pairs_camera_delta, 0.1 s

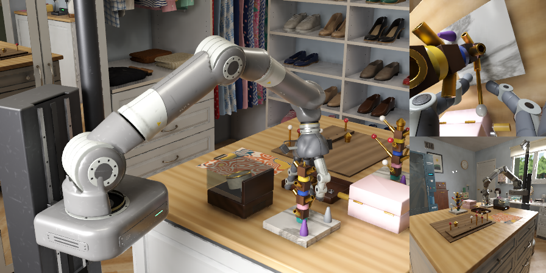R 326 164 1664, 9 100 3, -28 0 96, 28, tips 0 -27 176, 30 124 157, 0 24 178, -30 124 157. Base. Camera 823, -2 -94 -34

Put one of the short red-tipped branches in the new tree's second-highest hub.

position x=+4 y=-20 z=+5 rotation rx=+1.0 ry=+0.3 rz=-0.9 grip=+1 thumb thumb_x=+0 thumb_y=-1 thumb_z=+0 index index_x=+0 index_y=-1 index_z=+1 middle middle_x=+0 middle_y=+0 middle_z=+0 ring ring_x=+0 ring_y=+0 ring_z=+0 | base forward=+0 left=+0 turn_left=+0.0
